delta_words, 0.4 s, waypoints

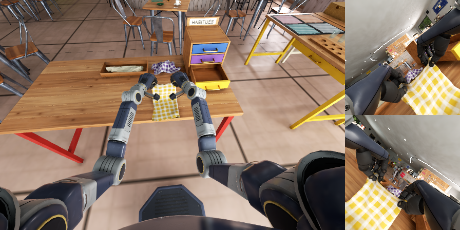R 8 522 609, -25 80 55, -34 -60 72, 0, tips 17 45 124, 22 59 125, 5 53 127, -12 46 120, -27 51 110. L -111 521 600, 16 80 58, -21 60 -77, 0, tips 17 -45 122, 25 -56 126, 4 -52 124, -12 -48 121, -28 -49 110. Base. Head -6 54. Camera 662, 0 81 58, 100 0 0

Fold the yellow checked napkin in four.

R right 4 down 9 near 31 open 1t502526487i498486494m500489494r500500500l500500500 L right 4 down 10 near 31 tipaway 0t501481491i495517493m500506497r500500500l500500500 B500500500
